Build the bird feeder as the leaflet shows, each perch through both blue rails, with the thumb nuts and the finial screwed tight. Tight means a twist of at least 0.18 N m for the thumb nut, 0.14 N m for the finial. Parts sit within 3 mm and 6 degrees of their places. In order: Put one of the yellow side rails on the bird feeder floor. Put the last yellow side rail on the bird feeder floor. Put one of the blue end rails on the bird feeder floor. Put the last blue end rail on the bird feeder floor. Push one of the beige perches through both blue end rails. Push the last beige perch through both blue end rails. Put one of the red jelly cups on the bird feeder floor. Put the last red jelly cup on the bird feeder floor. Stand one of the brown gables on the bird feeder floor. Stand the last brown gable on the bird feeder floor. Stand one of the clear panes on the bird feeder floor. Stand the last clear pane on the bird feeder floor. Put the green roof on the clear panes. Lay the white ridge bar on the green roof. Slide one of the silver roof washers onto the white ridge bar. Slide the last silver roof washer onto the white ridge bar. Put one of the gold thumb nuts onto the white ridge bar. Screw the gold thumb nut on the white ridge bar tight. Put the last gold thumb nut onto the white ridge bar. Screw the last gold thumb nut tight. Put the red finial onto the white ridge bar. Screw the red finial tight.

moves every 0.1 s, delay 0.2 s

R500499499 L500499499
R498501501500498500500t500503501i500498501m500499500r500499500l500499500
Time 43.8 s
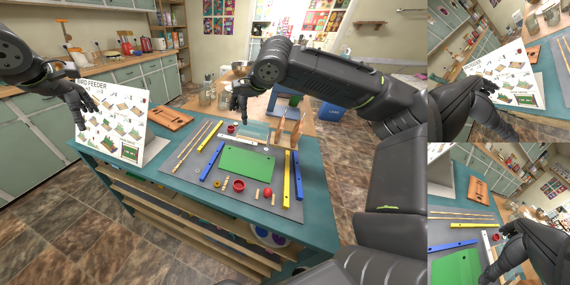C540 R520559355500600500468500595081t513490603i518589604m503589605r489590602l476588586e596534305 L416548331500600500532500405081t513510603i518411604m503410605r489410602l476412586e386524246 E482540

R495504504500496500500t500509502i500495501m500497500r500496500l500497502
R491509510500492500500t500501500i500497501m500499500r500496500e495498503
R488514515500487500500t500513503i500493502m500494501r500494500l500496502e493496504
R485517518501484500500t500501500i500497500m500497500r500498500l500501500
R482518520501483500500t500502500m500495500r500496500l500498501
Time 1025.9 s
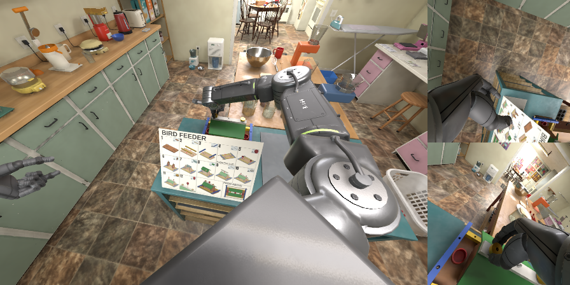C552 R501629397500600500540500592017t512523604i520551605m506554606r492536547l482535543e553555339 L394582292560540569532409525025t513487605i513434606m506463562r492466556l482467550e380536192 E465552

R500500498500516499500e478497501
hold
hold
R500499498499501500500
hold
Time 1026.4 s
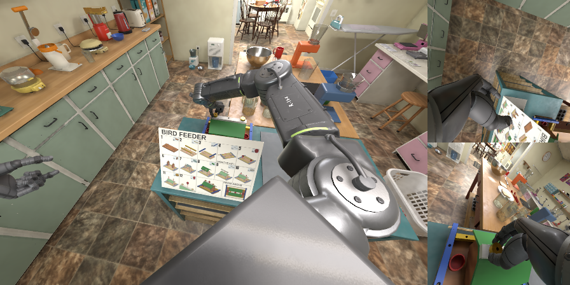C552 R502628397500600501570499572017t513523604i520552605m505553605r492536547l482535543e542551340 L394581292560540569532409525025t513487605i513434606m506463562r492466556l482467550e380535192 E465552

hold
R500500498t501511497i499495498m500494497
Rt500504499i500498499m500498499
Rt500499500i500501500m500501500
Rt500498500i500501500m500501500
Rt500498500i500501500m500501500
Rt500497500i500502500m500502500
Rt500494500i500507500m500506500r500499501l500500501
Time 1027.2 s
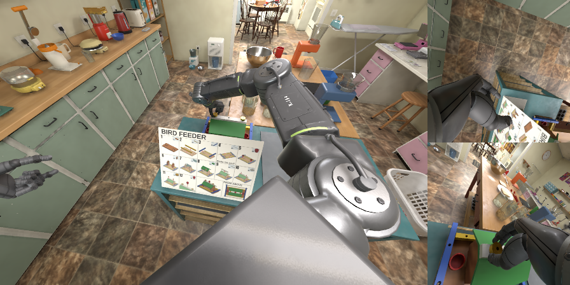C552 R501627397500600500570500571021t513521604i520554605m505556605r492536547l482535543e541551340 L394581292560540569532409525025t513487605i513434606m506463562r492466556l482467550e380535192 E465552

Rt500490500i500514499m500512499r500498503l501498502
Rt500493500i500511500m500510500r500499505l500498504
Ri500506500m500505500l500499503
Rr500500502l500500502
Rr500500503l500500501
R501499499500498500500l500500501
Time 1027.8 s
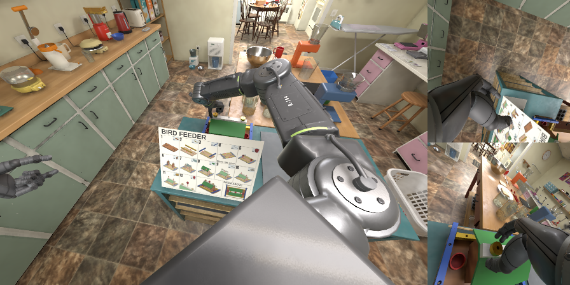C552 R501627397500600500570500571042t513512604i520567605m505567605r492534551l482533546e542551340 L394581292560540569532409525025t513487605i513434606m506463562r492466556l482467550e380535192 E465552

R501499499500490500500l500500501
R501498499500480500500r500500502l500500503
R501498500500465500500
R501499499500453500500e536492496
R501500498500446501500e544499494
R502500497500443501500
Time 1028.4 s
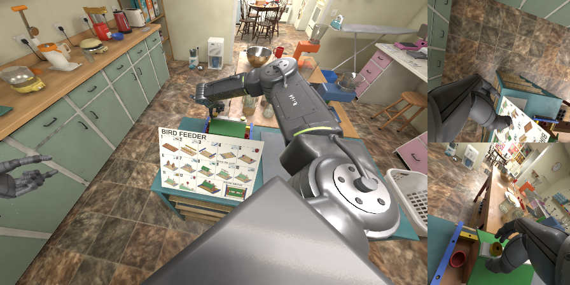C552 R501627397501600500553500585042t513512604i520567605m505567605r492534555l482533549e547550340 L394581292560540569532409525025t513487605i513434606m506463562r492466556l482467550e380535192 E465552

R502499497500443501500
R502498498500443501500
R502498498500447501500
R502499499500451501500
R501499500501455501500
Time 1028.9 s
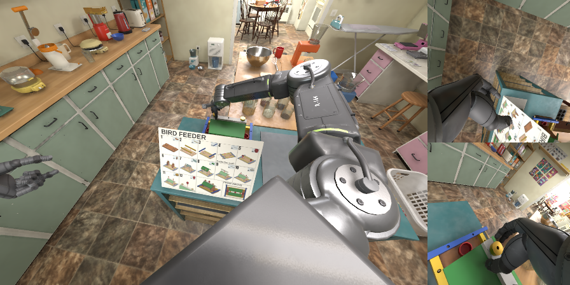C552 R501628396501600499472501596042t513512604i520567605m505567605r492534555l482533550e564550336 L394581292560540569532409525025t513487605i513434606m506463562r492466556l482467550e380536192 E465552

R501498501501456502500e503521498
R501498500500456502500
R502499500500452502500
R501499499500448502500
R500499499500452502500
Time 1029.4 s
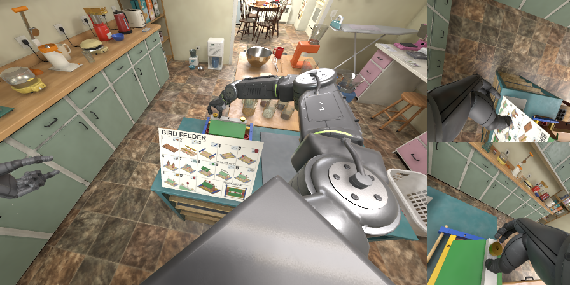C552 R502629397502600500416502554042t513512604i520567605m505567605r492534555l482533550e568556335 L394582292560540569532409525025t513487605i513434606m506463562r492466556l482467550e380536192 E465552

R499499498500461502500
R499499498500475501500
R500499498
hold
hold
